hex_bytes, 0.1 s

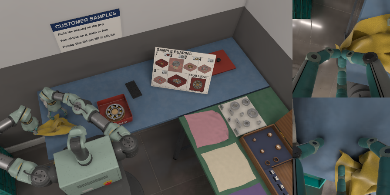R -600 1545 853, 0 100 -1, 35 -1 -94, 77, tips 0 -47 147, 41 24 147, -40 24 146. L -697 1469 687, -8 100 3, 42 0 91, 0, tips 0 8 143, 9 -4 144, -6 -1 143. Base. Camera 1560, 0 84 54, 100 -1 0

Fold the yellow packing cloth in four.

8008037EC7F77F17FF731800800800800800800800800800800800800800800800FAA800800800800800800800800800800800800
